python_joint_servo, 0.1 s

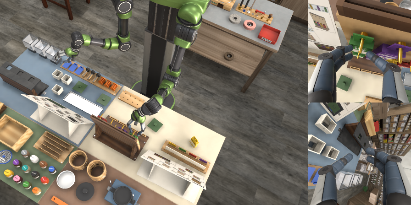R joints 40 -6 126 0 -100 0, 443 -526 1058, 66 -55 -50, 38 -32 87, 32, tips 0 -25 145, 12 23 146, -12 24 147. L joints 5 12 108 36 -87 92, 637 210 1058, 51 11 -85, 17 -99 -2, 31, tips 0 25 145, 12 -24 147, -12 -24 147. Torso joints 726. Base. Camera 1207 522 2602, -46 -18 -87, -48 87 8
right.servo_j([0.705, -0.099, 2.200, 0.006, -1.753, -0.006])
right.gripper.move(0.032)
right.move_thumb(0.000, -0.025, 0.145)
right.move_index(0.012, 0.023, 0.146)
right.move_middle(-0.012, 0.024, 0.147)
left.servo_j([0.081, 0.215, 1.889, 0.632, -1.521, 1.611])
left.gripper.move(0.031)
left.move_thumb(0.000, 0.025, 0.145)
left.move_index(0.012, -0.024, 0.147)
left.move_middle(-0.012, -0.024, 0.147)
torso.move(0.726)
base.move(0.000, 0.000, 0.000)

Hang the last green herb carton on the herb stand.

right.servo_j([0.704, -0.098, 2.198, 0.006, -1.753, -0.005])
right.move_thumb(0.000, -0.025, 0.146)
left.servo_j([0.081, 0.200, 1.913, 0.631, -1.527, 1.616])
left.move_index(0.012, -0.024, 0.146)
base.move(0.000, 0.000, -0.001)
